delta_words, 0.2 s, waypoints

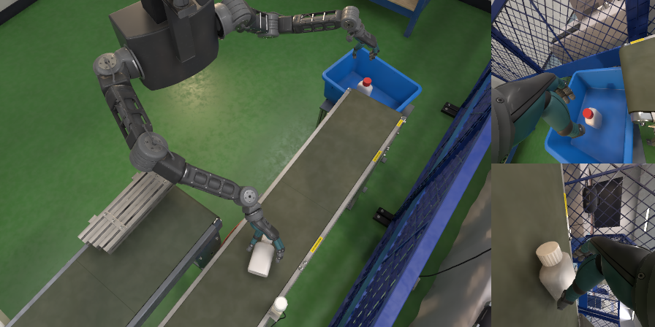R 38 1352 383, -21 71 -68, 96 0 -29, 94, tips 15 -6 125, 21 102 126, 4 102 126, -12 103 122. L 510 1312 1273, -1 100 -1, -100 -1 9, 58, tips 15 -10 124, 21 -83 125, 4 -83 125, -12 -84 122. Base. Camera 1639, -2 88 48, 100 2 0

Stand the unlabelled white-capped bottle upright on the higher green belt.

R left 1 down 23 near 4 tipaway 0 open 1t500498500i500499500m500499500r500500500 L up 1 tipaway 0t500501500i500500500m500500500r500500500 B500500500
